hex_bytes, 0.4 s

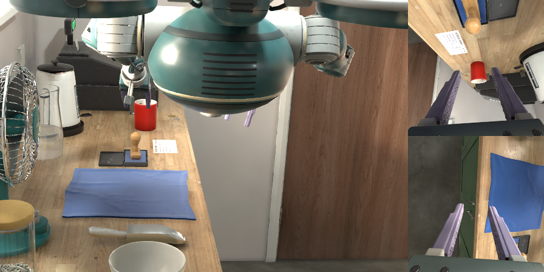R 113 488 1639, -26 93 -26, -96 -29 -6, 43. L -172 523 1862, 0 72 69, -100 0 0, 54. Camera 697, 2 31 95, 100 -5 0

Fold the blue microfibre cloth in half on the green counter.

7E783587181080F8FD76882B8057D87B087873A544
